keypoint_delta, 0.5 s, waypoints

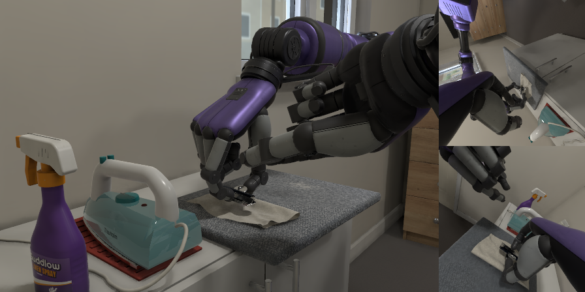R 35 260 762, 0 100 0, -73 0 -69, 18, tips 30 51 196, 30 113 198, 11 78 113, -17 74 100, -38 72 91. L 72 133 570, -83 38 41, -50 -20 -84, 23, tips 26 -47 218, 26 -116 219, 11 -77 130, -17 -70 116, -38 -68 104. Camera 1112, 0 20 98, 100 1 0

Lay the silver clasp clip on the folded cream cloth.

R499511500490499489512499510t500504499i501496499m500500500r499500500l501500500 L500500500t500500500i500499500m500500500r500499500l501500499
